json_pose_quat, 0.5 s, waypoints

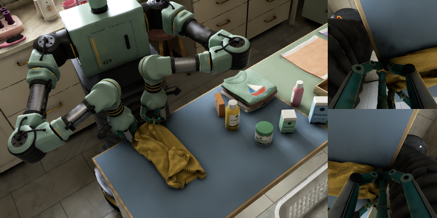R 339 -79 836, -2 14 -99, -100 9 3, 1, tips 0 -10 144, 7 4 143, -6 4 142. L 313 32 836, 2 -14 -99, 92 39 -4, 3, tips 0 10 144, 8 -4 143, -8 -5 144. Base. Camera 1124 -199 1704, -68 23 -70, 43 89 -12
{"right": {"position": [0.339, -0.079, 0.836], "rotation": [0.038, -0.673, 0.736, 0.058], "gripper": 0.001, "thumb": [0.000, -0.010, 0.144], "index": [0.007, 0.004, 0.143], "middle": [-0.006, 0.004, 0.142]}, "left": {"position": [0.313, 0.032, 0.836], "rotation": [0.047, 0.551, 0.831, -0.054], "gripper": 0.003, "thumb": [0.000, 0.010, 0.144], "index": [0.008, -0.004, 0.143], "middle": [-0.008, -0.005, 0.144]}, "base": [0.000, 0.000, 0.000]}

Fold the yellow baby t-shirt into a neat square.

{"right": {"position": [0.342, -0.079, 0.850], "gripper": 0.005, "thumb": [0.000, 0.006, 0.135], "index": [-0.011, -0.007, 0.129], "middle": [0.011, -0.007, 0.130]}, "left": {"position": [0.317, 0.032, 0.850], "gripper": 0.006, "thumb": [0.000, -0.006, 0.135], "index": [-0.011, 0.006, 0.130], "middle": [0.013, 0.007, 0.129]}}
